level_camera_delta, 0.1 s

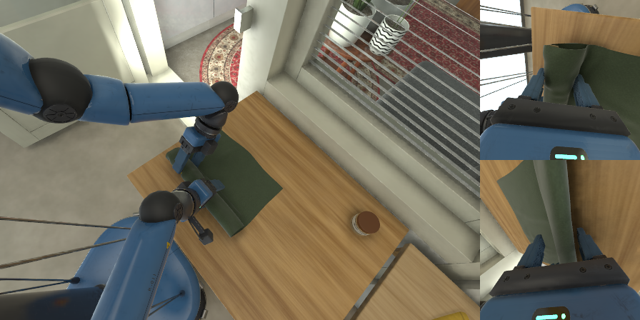R -21 641 203, 37 83 42, -64 55 -54, 64. L -91 633 284, -42 79 -45, 60 61 51, 56. Base. Camera 679, 9 90 43, 100 -9 0

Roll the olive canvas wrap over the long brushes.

R496501497507500493497 L494499496495500506498
